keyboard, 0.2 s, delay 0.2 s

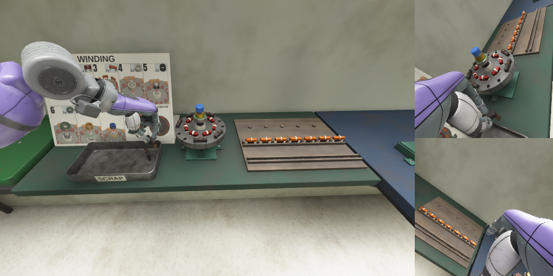R 419 70 207, 0 100 0, -4 0 100, 72, tips 15 -12 123, 15 106 124, 6 43 74, -10 40 66. L -155 278 322, 0 100 1, -66 0 -75, 0, tips 15 -39 124, 17 -59 125, 7 -45 63, -10 -42 56. Base. Head -3 41. Camera 385, 0 66 75, 100 0 0

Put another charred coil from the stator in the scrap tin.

R> x1 L> a4 f28 s1 q1 thumb -3 22 10 index -4 -23 12
